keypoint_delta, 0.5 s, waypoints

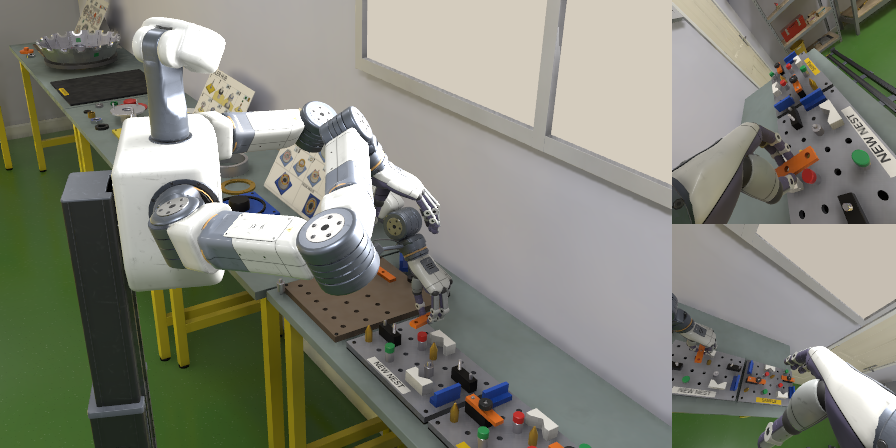R 115 671 1345, 0 100 0, 99 0 16, 96, tips 15 -12 123, 21 106 124, 4 106 125, -13 107 122, -28 104 102. L 208 1029 1591, 1 100 -1, -65 1 76, 16, tips 15 -31 124, 24 -62 125, 6 -62 125, -10 -43 56, -22 -42 51. Base. Camera 1126, 0 44 90, 100 1 0

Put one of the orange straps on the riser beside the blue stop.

R500500500 L527491443505499481499499524t503471488i497514495m499514494r500500500l500500500 B500500500
